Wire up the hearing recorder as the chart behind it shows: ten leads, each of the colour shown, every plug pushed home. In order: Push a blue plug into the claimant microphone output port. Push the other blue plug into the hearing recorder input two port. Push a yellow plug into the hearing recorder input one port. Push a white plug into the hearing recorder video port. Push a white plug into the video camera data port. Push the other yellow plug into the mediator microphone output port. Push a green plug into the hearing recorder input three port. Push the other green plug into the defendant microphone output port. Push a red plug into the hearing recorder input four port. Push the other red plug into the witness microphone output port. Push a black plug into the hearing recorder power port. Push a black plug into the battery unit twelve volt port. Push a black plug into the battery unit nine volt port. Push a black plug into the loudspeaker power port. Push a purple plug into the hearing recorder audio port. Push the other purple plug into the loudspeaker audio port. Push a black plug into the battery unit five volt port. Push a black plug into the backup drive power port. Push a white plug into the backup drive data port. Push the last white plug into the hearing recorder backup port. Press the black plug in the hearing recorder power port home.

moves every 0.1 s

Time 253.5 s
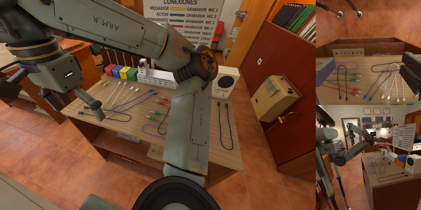C545 R451559303500600500407500536120e527540326 E521545

hold
E491490
E470469
E447445
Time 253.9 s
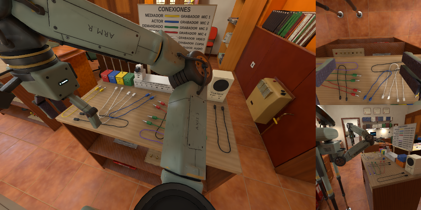C541 R447560299500600500405500530120e522541327 E518541

E437435
E449447
hold
hold
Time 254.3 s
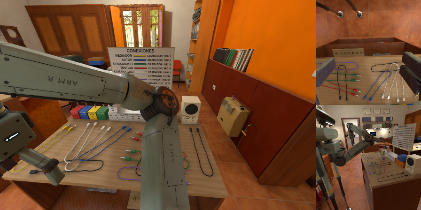C529 R435564285500600500401500510120e502545328 E506529

hold
hold
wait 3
E512504
E539512
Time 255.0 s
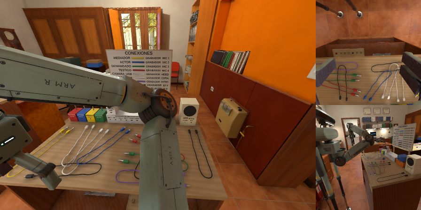C529 R434564285500600500401500510120e502545328 E506529

E573522
E603531
E616536
E609534
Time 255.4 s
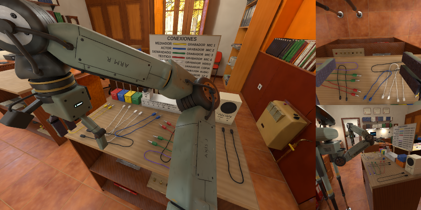C535 R458562306500600500410500545120e536543322 E527535

E582526
hold
hold
hold
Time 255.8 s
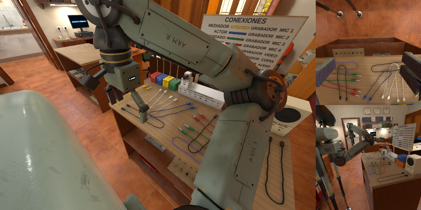C540 R481561316500600500426500567120e560542310 E543540

hold
hold
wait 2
B500501500
B501504500
